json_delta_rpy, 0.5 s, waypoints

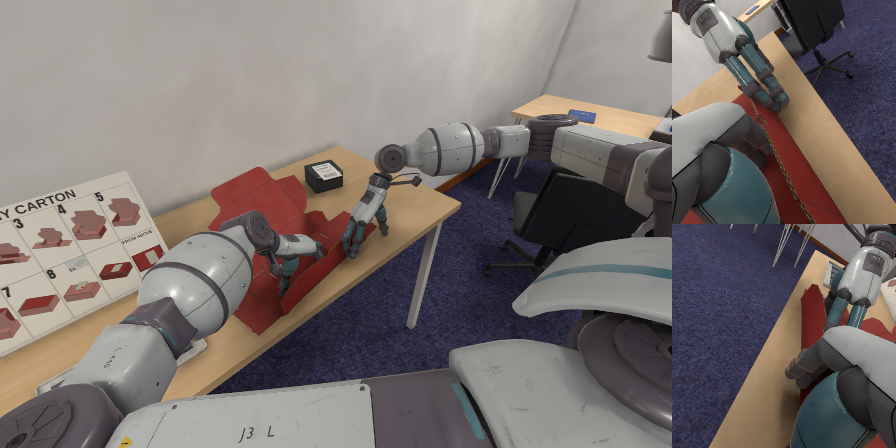R 637 -56 852, -11 -1 -99, -4 100 0, 119, tips 21 -14 152, 30 130 153, 10 128 155. L 657 168 840, 3 -4 -100, -12 99 -4, 119, tips 27 16 151, 29 -130 153, 0 -129 154. Base. Camera 144 453 1480, 62 -48 -62, -62 -78 -1

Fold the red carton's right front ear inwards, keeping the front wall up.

{"right": {"position": {"x": 15.4, "y": -33.8, "z": -1.5}, "rotation": {"roll": -0.6, "pitch": 0.5, "yaw": -1.7}, "thumb": {"thumb_x": -0.1, "thumb_y": -0.3, "thumb_z": 0.5}, "index": {"index_x": 0.3, "index_y": -0.7, "index_z": 0.8}, "middle": {"middle_x": -12.0, "middle_y": 14.7, "middle_z": -4.2}}, "left": {"position": {"x": -6.4, "y": -2.1, "z": -26.5}, "rotation": {"roll": 0.9, "pitch": 1.4, "yaw": -2.5}, "grip": 0.93, "thumb": {"thumb_x": -9.7, "thumb_y": -19.4, "thumb_z": 4.1}, "index": {"index_x": 3.5, "index_y": -0.7, "index_z": 0.1}, "middle": {"middle_x": 11.2, "middle_y": -1.4, "middle_z": 2.0}}, "base": {"forward": -0.1, "left": 0.0, "turn_left": 0.0}}
